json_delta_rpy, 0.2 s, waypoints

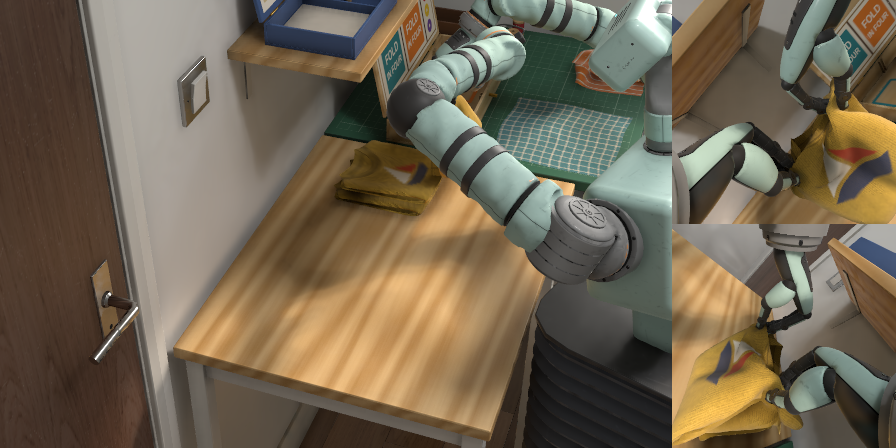R 573 -156 216, 13 4 -99, 36 93 8, 2, tips 18 32 105, 17 48 105, 4 45 105. L 533 -64 216, 13 4 -99, -97 -19 -13, 0, tips 11 -28 104, 17 -39 104, 2 -38 105. Base. Camera -415 1347 1268, 51 -61 -61, -77 -64 -1

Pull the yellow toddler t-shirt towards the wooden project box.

{"right": {"position": {"x": -11.1, "y": -4.6, "z": 20.3}, "rotation": {"roll": 0.3, "pitch": -0.9, "yaw": 0.5}, "grip": 0.00, "thumb": {"thumb_x": -2.3, "thumb_y": 22.6, "thumb_z": -10.3}, "index": {"index_x": -0.3, "index_y": -14.0, "index_z": -5.8}, "middle": {"middle_x": 0.0, "middle_y": -5.6, "middle_z": -2.8}}, "left": {"position": {"x": -12.3, "y": -3.8, "z": 19.5}, "rotation": {"roll": 1.0, "pitch": -1.3, "yaw": 0.0}, "thumb": {"thumb_x": 3.7, "thumb_y": -23.6, "thumb_z": -9.7}, "index": {"index_x": -1.6, "index_y": 14.6, "index_z": -7.8}, "middle": {"middle_x": 1.8, "middle_y": 6.1, "middle_z": -3.9}}}
